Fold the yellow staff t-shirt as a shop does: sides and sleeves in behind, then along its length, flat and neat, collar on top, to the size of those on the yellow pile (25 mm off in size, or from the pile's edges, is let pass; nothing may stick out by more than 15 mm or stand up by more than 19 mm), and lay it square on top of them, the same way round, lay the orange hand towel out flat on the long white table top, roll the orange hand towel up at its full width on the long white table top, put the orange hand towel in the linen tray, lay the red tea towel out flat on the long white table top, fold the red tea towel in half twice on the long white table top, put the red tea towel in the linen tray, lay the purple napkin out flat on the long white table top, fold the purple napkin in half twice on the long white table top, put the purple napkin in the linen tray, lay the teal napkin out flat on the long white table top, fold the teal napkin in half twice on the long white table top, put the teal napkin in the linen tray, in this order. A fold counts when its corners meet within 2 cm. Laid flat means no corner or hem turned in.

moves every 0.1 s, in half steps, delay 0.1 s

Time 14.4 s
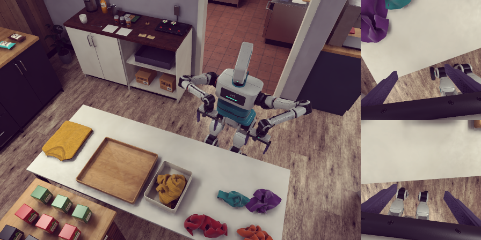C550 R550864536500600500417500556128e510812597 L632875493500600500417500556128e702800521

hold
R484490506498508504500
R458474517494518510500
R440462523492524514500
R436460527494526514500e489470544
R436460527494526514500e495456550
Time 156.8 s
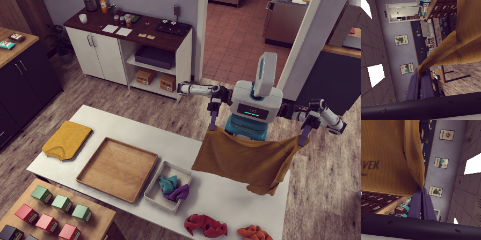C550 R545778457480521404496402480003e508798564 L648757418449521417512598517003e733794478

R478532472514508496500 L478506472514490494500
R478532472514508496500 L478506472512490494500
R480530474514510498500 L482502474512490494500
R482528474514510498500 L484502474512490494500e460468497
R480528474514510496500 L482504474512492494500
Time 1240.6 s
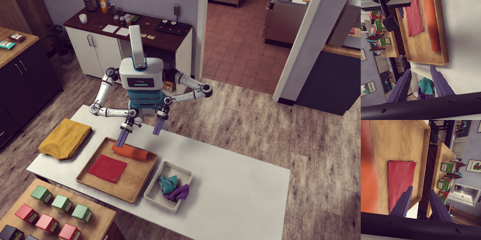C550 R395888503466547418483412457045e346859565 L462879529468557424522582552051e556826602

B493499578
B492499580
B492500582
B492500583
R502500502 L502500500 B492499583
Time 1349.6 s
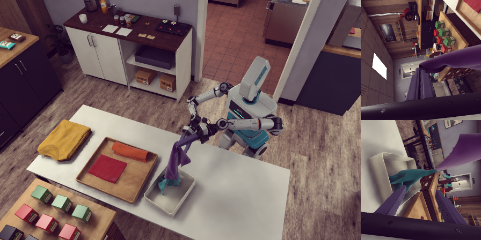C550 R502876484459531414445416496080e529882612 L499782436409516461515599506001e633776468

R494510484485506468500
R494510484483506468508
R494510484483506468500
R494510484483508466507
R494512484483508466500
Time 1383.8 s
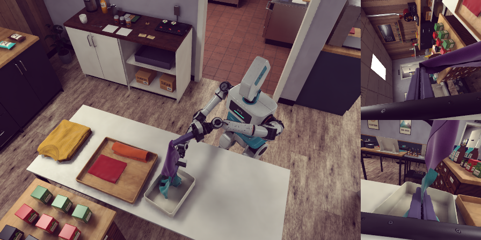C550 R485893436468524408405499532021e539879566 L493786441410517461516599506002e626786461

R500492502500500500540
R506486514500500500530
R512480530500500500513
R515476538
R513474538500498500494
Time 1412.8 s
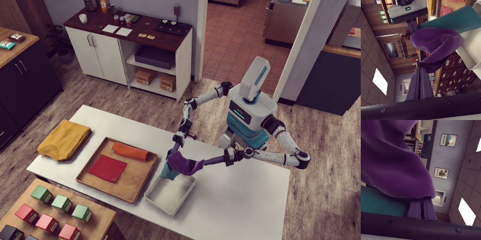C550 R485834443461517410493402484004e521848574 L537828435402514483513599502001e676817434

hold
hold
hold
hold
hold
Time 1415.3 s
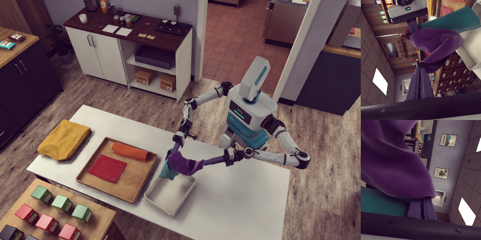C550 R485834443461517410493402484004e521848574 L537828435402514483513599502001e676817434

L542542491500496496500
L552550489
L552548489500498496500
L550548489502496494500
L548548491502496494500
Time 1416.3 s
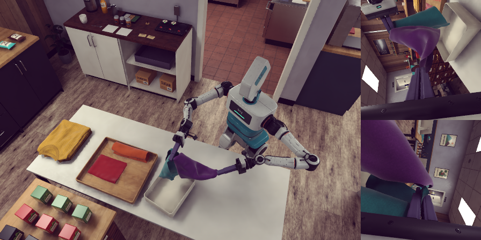C550 R485834443460517410493402484004e521848574 L558854431406524478524597505001e695831438

L484542504504500488517
L492524502502500492500
hold
hold
L500500500
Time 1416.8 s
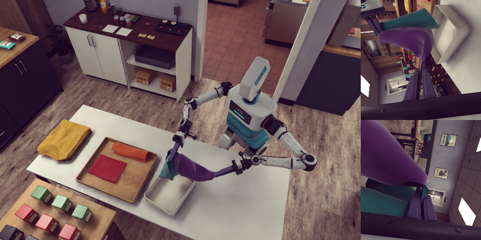C550 R485834443461517410493402484004e521848574 L556859431407530478530595506019e692828437

hold
L500500500500500500520
hold
hold
hold
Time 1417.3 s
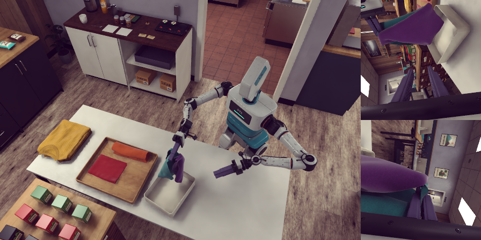C550 R485834443461517410493402484004e521848574 L556859431407530478530595506038e692828437

L500498500502500502503
L496490502512498506500
L492482502522496512503
L490478502526496516500
L492478500528496516503
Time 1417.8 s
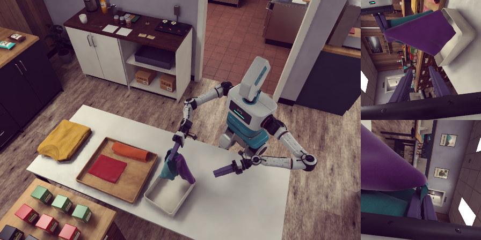C550 R485834443461517410493402484004e521848574 L555856432405526480522595520044e692829437

L492478500528496516500
L490476500526496516503
L490476500526496516500
L492478500526496514500
L496488500516498508500
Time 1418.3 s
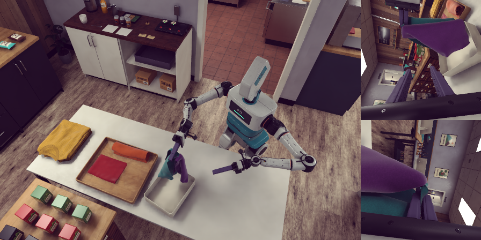C550 R485834443461517410493402484004e521848574 L552850432403518482508589545050e691831436

hold
hold
hold
hold
hold
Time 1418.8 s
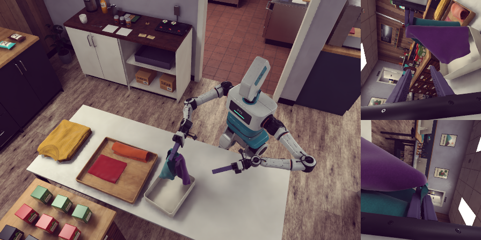C550 R485834443461517410493402484004e521848574 L552850432403517482507588547050e691831436

hold
hold
hold
hold
hold
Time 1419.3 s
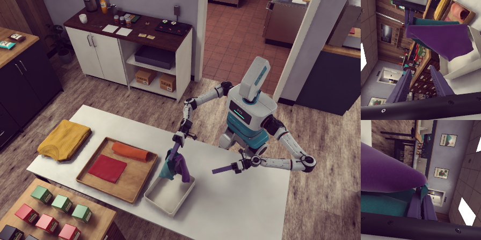C550 R485834443461517410493402484004e521848574 L552850432403517482507588547050e691831436

hold
hold
hold
hold
hold
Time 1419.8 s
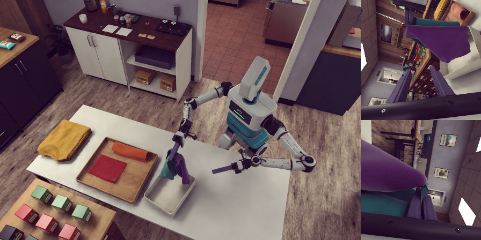C550 R485834443461517410493402484004e521848574 L552850432403517482507588547050e691831436

hold
hold
hold
hold
hold
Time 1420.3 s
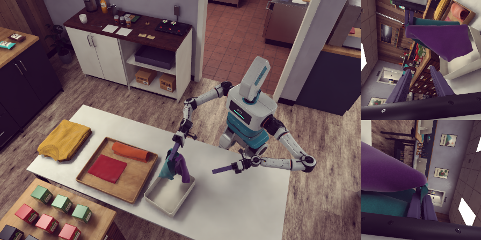C550 R485834443461517410493402484004e521848574 L552850432403517482507588547050e691831436

hold
hold
hold
hold
hold
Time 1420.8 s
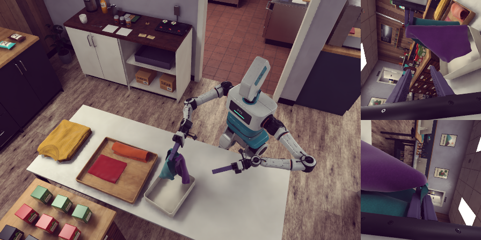C550 R485834443461517410493402484004e521848574 L552850432403517482507588547050e691831436

hold
hold
hold
hold
hold
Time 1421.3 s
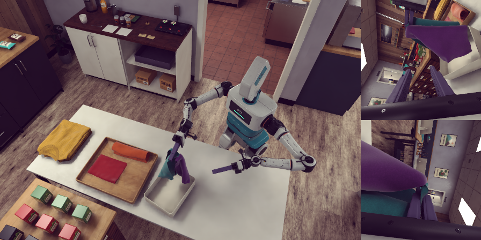C550 R485834443461517410493402484004e521848574 L552850432403517482507588547050e691831436

hold
hold
hold
hold
hold
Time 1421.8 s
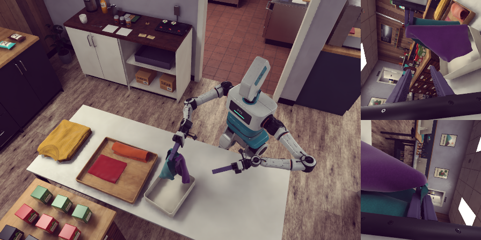C550 R485834443461517410493402484004e521848574 L552850432403517482507588547050e691831436

hold
hold
hold
hold
hold
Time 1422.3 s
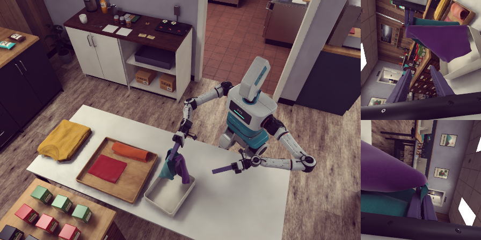C550 R485834443461517410493402484004e521848574 L552850432403517482507588547050e691831436

hold
hold
hold
hold
hold
L486494506514500504506
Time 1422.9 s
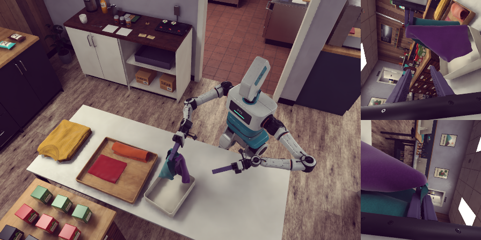C550 R485834443461517410493402484004e521848574 L552850432403517482507588547050e691831436

L470490512530498509512
L464492517534498509500
L466492517534498509512
L468490517534498509500
L468490519534498509506
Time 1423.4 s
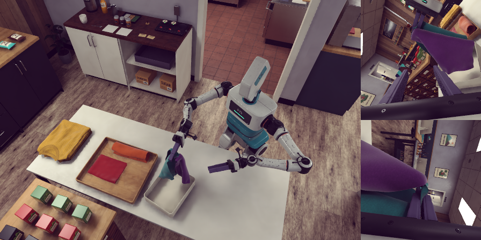C550 R485834443460517410493402484004e521848574 L544848436402514485500572569068e683832433

L466490517534498509500
L468490515534498509505e468506493
L468490517534500509500
L468488517534500509506
L468490517534498509500
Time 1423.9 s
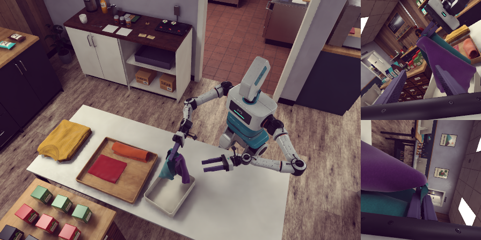C550 R485834443460517410493402484004e521848574 L535845441401510488494545589085e673835431

L468490517534498509506
L468490517534498509500
L468490517534498509505
L468490515534498509500
L470490514532498509500
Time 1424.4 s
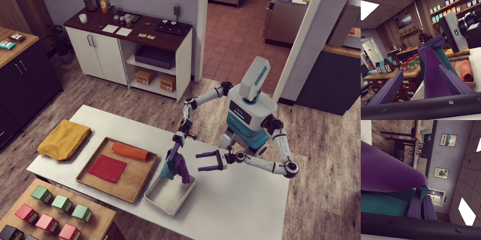C550 R485834443460517410493402484004e521848574 L526842446401506489489513599096e663841431

L482494508520500506500
L494500502506500502500
L500500500
hold
hold
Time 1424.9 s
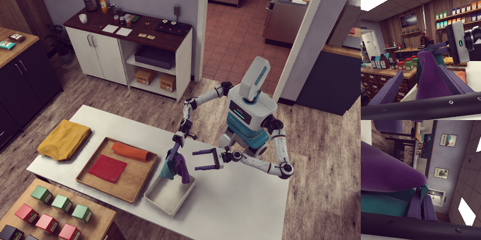C550 R485834443461517410493402484004e521848574 L523840447401503489489500599096e661844431

hold
L470502505500500500503e470498501
L440504509500500500496e438500505
L426506511e428504509
L432506509500500500491e432506511
L444504503e444504511
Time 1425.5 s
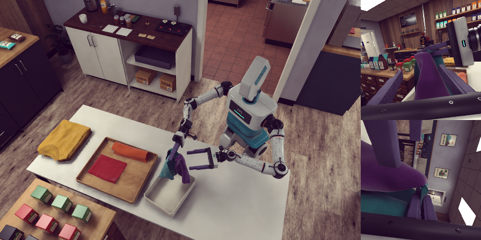C550 R485834443461517410493402484004e521848574 L510841449401503489489500599099e646844433

L452500497500500500491e456500511
L458500497e462498511
L462502497e464500511
L476500496e480500506
Le494498502
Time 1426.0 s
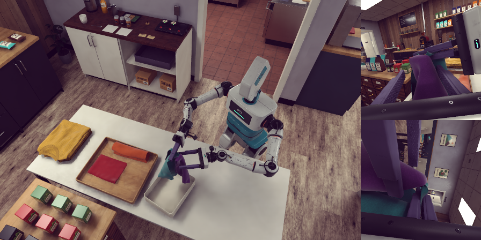C550 R485834443461517410493402484004e521849574 L498842448401504489489500599087e637844435

hold
L502502500500498500478
hold
hold
hold
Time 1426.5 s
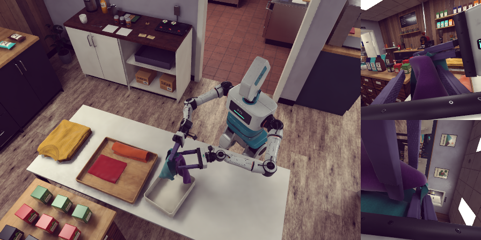C550 R485834443461517410493402484004e521848574 L498842449401503488488500599071e636844435

L500500500500500500479
hold
hold
hold
hold
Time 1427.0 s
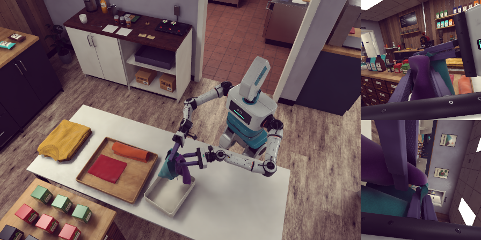C550 R485834443461517410493402484004e521848574 L498842449401503488488500599044e636844435

hold
L500500500500500500478
hold
hold
hold
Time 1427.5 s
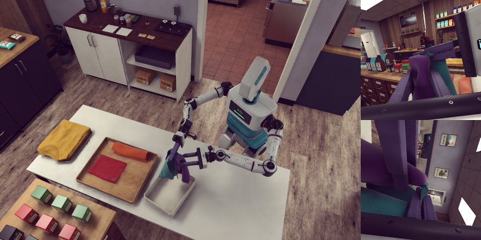C550 R485834443461517410493402484004e521848574 L498842449401503488488500599044e636844435

hold
hold
L500500500500500500490
L500500500500500500490
L500500500500500500494
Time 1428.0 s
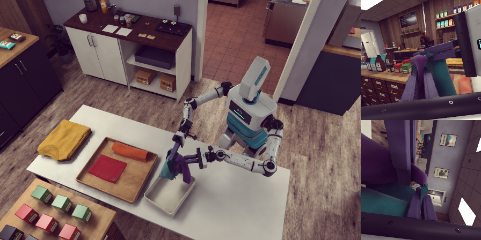C550 R485834443461517410493402484004e521848574 L498842449401503488488500599012e636844435

L500500500500500500494
hold
hold
hold
hold
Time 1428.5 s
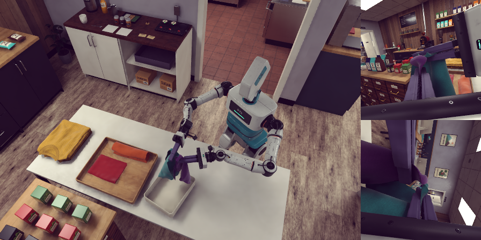C550 R485834443460517410493402484004e521848574 L498842449401503489489500599004e636844435

hold
hold
hold
hold
hold
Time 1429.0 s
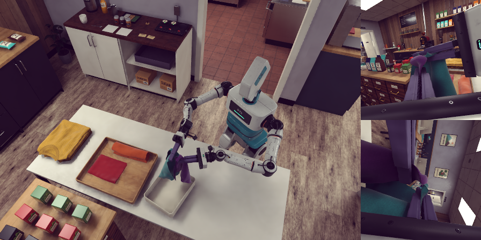C550 R485834443460517410493402484004e521848574 L498842449401503489489500599004e636844435

hold
hold
hold
hold
hold
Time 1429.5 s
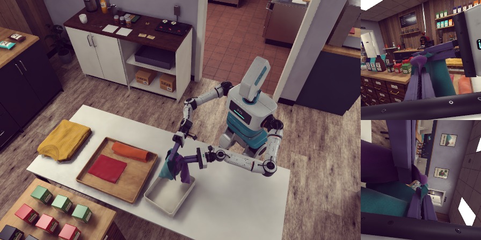C550 R485834443460517410493402484004e521848574 L498842449401503489489500599004e636844435

hold
hold
hold
hold
hold
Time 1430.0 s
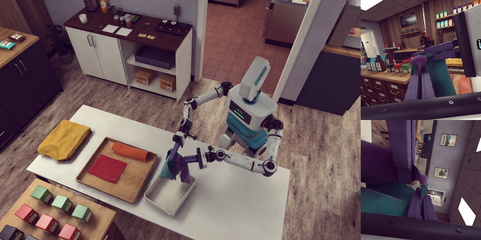C550 R485834443460517410493402484004e521848574 L498842449401503489489500599004e636844435

hold
hold
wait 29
L506508498
L510514496
L512518496
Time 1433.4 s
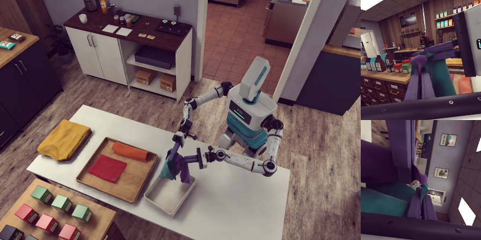C550 R485834443460517410493402484004e521848574 L499843448401503489489500599004e638845435

L512520498
L512520496500500500500
L512518494
L508512494500500500490
hold
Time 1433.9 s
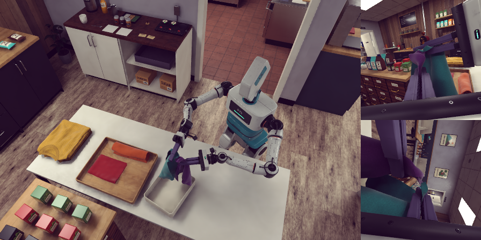C550 R485834443460517410493402484004e521849574 L501847447401503489489501599005e640849435

L500502500
hold
hold
hold
hold
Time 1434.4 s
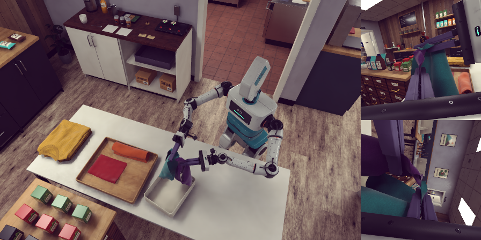C550 R485834443460517410493401484004e521849574 L501847447401503489489501599003e640849435

hold
hold
hold
hold
hold
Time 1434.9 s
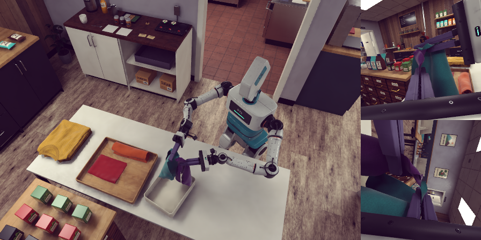C550 R485834443460517410493401484004e521849574 L501847447401503489489501599003e640849435

hold
hold
hold
hold
hold
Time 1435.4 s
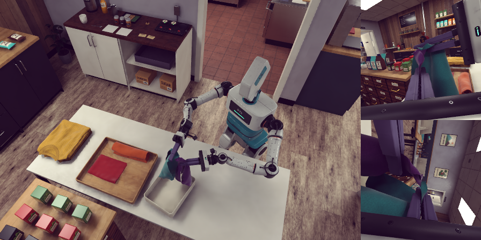C550 R485834443460517410493401484004e521849574 L501847448401503489489501599003e640849435

hold
L502504500
L504506498
L506508498
L506508498
L506510496
